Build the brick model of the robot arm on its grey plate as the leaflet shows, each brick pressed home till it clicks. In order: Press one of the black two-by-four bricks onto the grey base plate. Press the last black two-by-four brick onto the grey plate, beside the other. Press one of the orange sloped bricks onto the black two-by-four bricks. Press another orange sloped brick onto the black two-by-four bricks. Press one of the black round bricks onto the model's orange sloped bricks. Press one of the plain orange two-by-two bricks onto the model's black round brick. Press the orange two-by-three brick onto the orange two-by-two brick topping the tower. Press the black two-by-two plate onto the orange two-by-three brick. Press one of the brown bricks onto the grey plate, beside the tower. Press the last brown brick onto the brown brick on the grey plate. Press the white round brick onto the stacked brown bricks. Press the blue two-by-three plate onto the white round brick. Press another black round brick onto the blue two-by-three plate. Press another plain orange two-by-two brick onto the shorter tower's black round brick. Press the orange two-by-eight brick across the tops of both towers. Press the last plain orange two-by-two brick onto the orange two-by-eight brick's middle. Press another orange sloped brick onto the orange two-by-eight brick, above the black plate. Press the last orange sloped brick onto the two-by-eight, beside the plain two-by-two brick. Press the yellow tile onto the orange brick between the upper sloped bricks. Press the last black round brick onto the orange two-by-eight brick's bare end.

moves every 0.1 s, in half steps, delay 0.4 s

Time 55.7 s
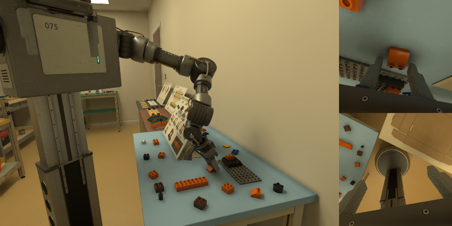C513 R449491348500600500440500420110e401400310 L546606432544588519461500592046e538503460

L491502494484500536500
L492502496486500529500
L495502496491500519474
hold
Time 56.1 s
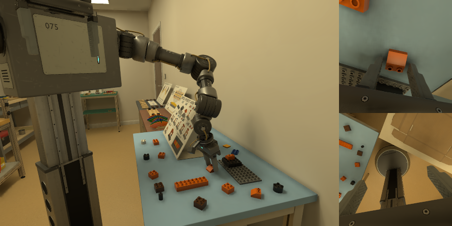C513 R449491348500600500440500420110e401400309 L544607431521597510461499592046e540499470

hold
hold
hold
hold
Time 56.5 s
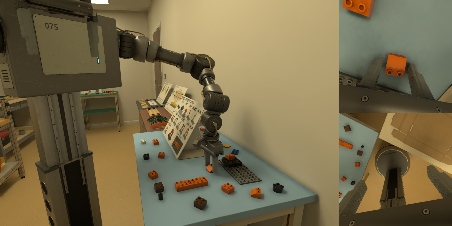C513 R449491348500600500440500420110e401400310 L543608431501600501462500592045e540498477

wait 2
L498486501
L498470501
L500450500500494500500e508466511
L501436502501484502500e509460513
